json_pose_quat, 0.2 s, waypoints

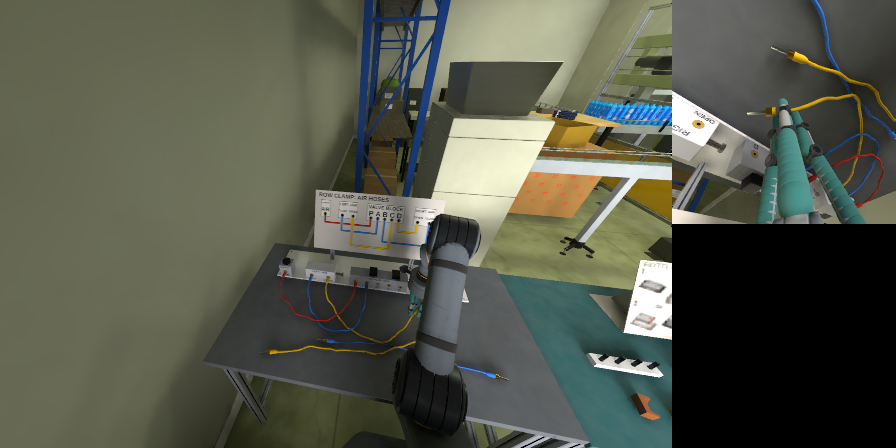R 583 -31 75, 0 0 -100, -100 4 0, 18. Base. Camera 27 183 856, 80 14 -58, 17 -99 0
{"arm": {"position": [0.583, -0.031, 0.075], "rotation": [0.002, 0.693, -0.721, 0.001], "gripper": 0.018}, "base": [0.000, 0.000, 0.000]}

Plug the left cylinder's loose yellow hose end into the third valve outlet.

{"arm": {"position": [0.590, -0.004, 0.074], "rotation": [-0.001, 0.781, -0.624, -0.002], "gripper": 0.011}}
